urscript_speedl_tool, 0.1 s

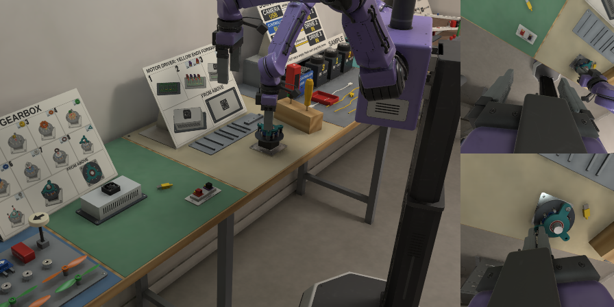R 144 787 1647, 0 100 0, 15 0 99, 8. L 7 521 1424, 0 100 0, 32 0 95, 94. Base. Camera 895, 1 48 88, 100 -2 0

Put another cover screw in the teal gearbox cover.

speedl(in_tool([0.000, 0.000, 0.000, 0.00, 0.00, 0.00]), a=5) # right
rq_move(241) # right
speedl(in_tool([0.000, 0.000, 0.000, 0.00, 0.00, 0.00]), a=5) # left
rq_move(0) # left
set_base([0.000, 0.000, 0.00])
